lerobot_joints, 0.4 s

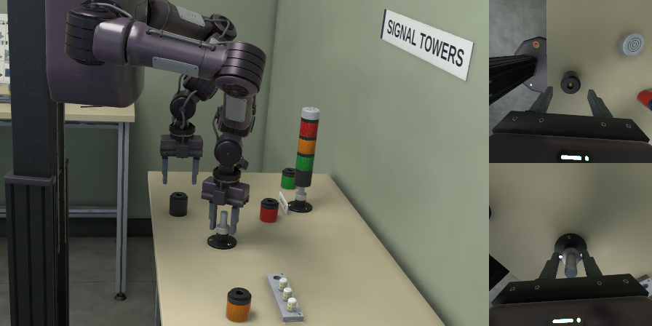R joints 85 6 -127 96 -53 -9 -71, 359 -14 805, 0 0 -100, 94 -34 0, 44. L joints 72 43 -113 133 -72 -34 98, 228 144 861, 0 0 -100, 98 19 0, 68. Torso joints 799. Base. Camera 382 -1548 1538, 1 94 -34, 100 2 8
{"right_j1.pos": 84.9, "right_j2.pos": 6.4, "right_j3.pos": -126.9, "right_j4.pos": 96.4, "right_j5.pos": -53.3, "right_j6.pos": -9.4, "right_j7.pos": -71.2, "right_grip.pos": 40, "left_j1.pos": 71.6, "left_j2.pos": 43.1, "left_j3.pos": -113.3, "left_j4.pos": 133.1, "left_j5.pos": -71.7, "left_j6.pos": -34.3, "left_j7.pos": 98.2, "left_grip.pos": 62, "t1.pos": 798.8, "forward.pos": 0.0, "left.pos": 0.0, "turn_left.pos": 0.0}

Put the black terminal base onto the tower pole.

{"right_j1.pos": 85.5, "right_j2.pos": 6.1, "right_j3.pos": -127.4, "right_j4.pos": 96.7, "right_j5.pos": -52.8, "right_j6.pos": -8.9, "right_j7.pos": -86.6, "right_grip.pos": 4, "left_j1.pos": 71.6, "left_j2.pos": 43.1, "left_j3.pos": -113.3, "left_j4.pos": 133.2, "left_j5.pos": -71.9, "left_j6.pos": -34.2, "left_j7.pos": 98.4, "left_grip.pos": 62, "t1.pos": 798.1, "forward.pos": 0.0, "left.pos": 0.0, "turn_left.pos": 0.0}
